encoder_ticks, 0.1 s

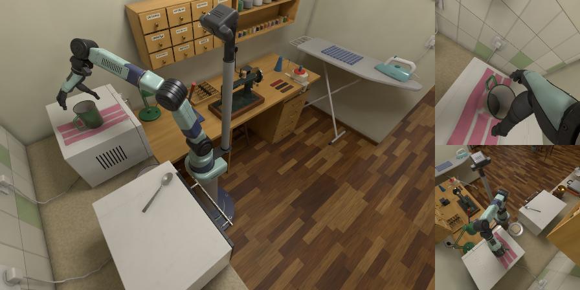R joints 1 16 -64 63 43 85 -48, 424 -308 143, 0 0 -100, 99 -12 0, 96, tips 15 -21 118, 21 115 119, 4 115 121, -12 115 116, -28 113 96. Camera 391 637 711, -40 -51 -77, -79 62 0
2058,2227,1323,2768,2541,3010,1497,96,15,-21,118,21,115,119,4,115,121,-12,115,116,-28,113,96

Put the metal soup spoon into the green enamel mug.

2095,2242,1333,2710,2561,3054,1513,96,15,-21,118,22,116,118,4,116,120,-12,116,117,-28,113,96
